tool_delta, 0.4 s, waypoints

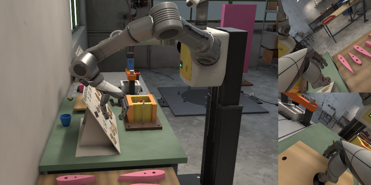R -266 611 1702, -1 100 7, 99 0 13, 53, tips 13 16 134, 25 85 136, 7 86 135, -11 85 132. L -94 445 1052, 0 100 0, -99 0 -15, 36, tips 14 -25 134, 25 -77 136, 7 -77 135, -11 -44 71. Base. Camera 1448, 0 31 95, 100 -1 0

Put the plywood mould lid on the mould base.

R501500487500500500484t503539489i498478495m500487497r500494499 L500500500500500500501t500501500i500501500m500500500r500500500 B500500500
